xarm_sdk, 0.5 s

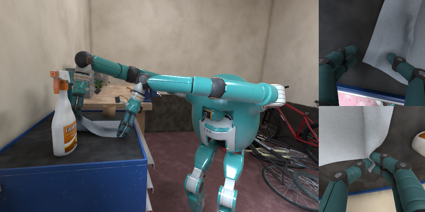R 664 -459 77, 17 -3 -99, 74 67 10, 0, tips 0 -8 146, 12 5 147, -12 5 147. L 581 -287 21, 40 -20 -90, -63 -76 -11, 54, tips 0 36 145, 12 -35 147, -12 -35 147. Camera 1120 220 289, -84 -50 -20, -52 85 5
right.set_servo_cartesian([663.9, -459.0, 77.2, 174.0, 7.7, 131.5])
right.set_gripper_position(0)
right.move_thumb(0.0, -8.4, 146.1)
right.move_index(11.5, 4.8, 147.2)
right.move_middle(-11.5, 4.8, 147.4)
left.set_servo_cartesian([581.0, -286.6, 21.1, -172.9, -25.5, -42.8])
left.set_gripper_position(365)
left.move_thumb(0.0, 36.0, 145.4)
left.move_index(11.5, -35.2, 146.9)
left.move_middle(-11.5, -35.4, 146.8)

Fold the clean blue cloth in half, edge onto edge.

right.set_servo_cartesian([608.1, -482.2, 97.3, 174.1, 7.5, 127.0])
right.move_thumb(0.0, -2.0, 143.7)
right.move_index(11.5, -0.2, 144.8)
right.move_middle(-11.5, -0.3, 145.0)
left.set_servo_cartesian([581.8, -286.6, 15.9, -172.2, -25.3, -43.0])
left.set_gripper_position(386)
left.move_thumb(0.0, 39.0, 146.4)
left.move_index(11.5, -35.6, 147.0)
left.move_middle(-11.5, -35.7, 146.9)
